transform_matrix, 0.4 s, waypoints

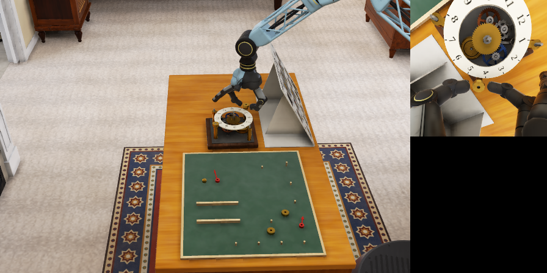R 798 -260 90, -1 0 -100, 95 -32 0, 33, tips 0 -29 158, 30 124 157, 0 28 160, -30 123 158. Camera 600 1388 1205, 17 -78 -61, -98 -21 -1
matrix: 0.317 0.949 -0.006 0.798 0.949 -0.317 -0.004 -0.260 -0.005 -0.005 -1.000 0.090; gripper: 0.033; thumb: 0.000 -0.029 0.158; index: 0.030 0.124 0.157; middle: 0.000 0.028 0.160; ring: -0.030 0.123 0.158

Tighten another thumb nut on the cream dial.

matrix: 0.326 0.945 -0.007 0.797 0.945 -0.326 -0.002 -0.260 -0.004 -0.006 -1.000 0.089; gripper: 0.023; thumb: 0.000 -0.024 0.158; index: 0.030 0.123 0.158; middle: 0.000 0.023 0.160; ring: -0.030 0.125 0.157
